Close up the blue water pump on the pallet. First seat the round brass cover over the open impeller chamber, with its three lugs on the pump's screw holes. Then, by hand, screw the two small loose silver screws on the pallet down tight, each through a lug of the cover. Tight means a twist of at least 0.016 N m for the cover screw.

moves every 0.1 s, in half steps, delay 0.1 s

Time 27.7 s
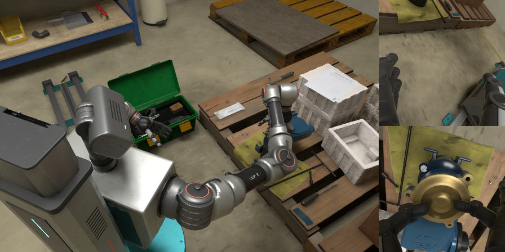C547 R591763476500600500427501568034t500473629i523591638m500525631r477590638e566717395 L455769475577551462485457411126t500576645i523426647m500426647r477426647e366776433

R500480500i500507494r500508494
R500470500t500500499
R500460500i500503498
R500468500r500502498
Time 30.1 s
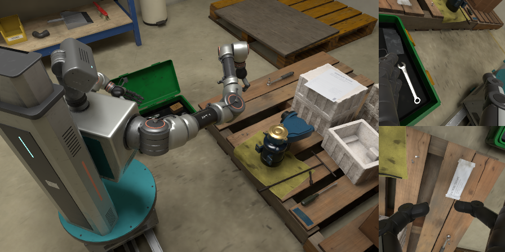C547 R550755548501600500423501564034t500473629i523601631m500525630r477602629e531713465 L414769538579551467490456410126t500576645i523426647m500426647r477426647e328776490

hold
hold
hold
hold
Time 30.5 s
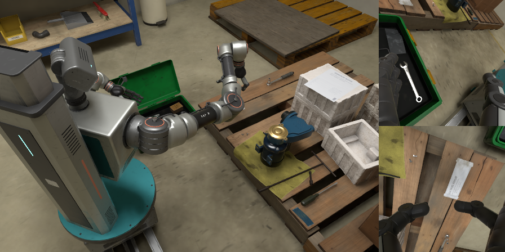C547 R549755548500600500423501564034t500473629i523601631m500525630r477602629e530713466 L413769538579551467490457410126t500576645i523426647m500426647r477426647e327776491

hold
R513498453500494500500t500505500i500502498m500495500
R525498407500486500500e564514402
R529512393500464502500m500495500e569502382
R526534401500442502500t500503500i500502498m500496500e555500393
